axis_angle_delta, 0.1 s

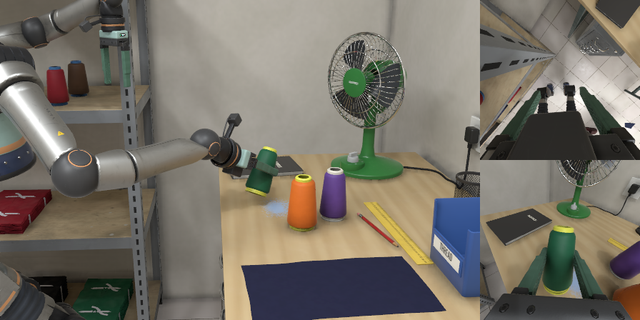R 527 -519 83, 88 0 -48, 2 -100 4, 47. L 431 -65 268, 0 0 -100, 0 -100 0, 80. Camera -412 -1284 495, 71 64 -30, 67 -74 0

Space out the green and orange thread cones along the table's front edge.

right position: -0.3 0.1 0.2; rotation: 0.04 -1.00 0.00 7.8; gripper: 4.5
left position: 0.0 0.0 0.0
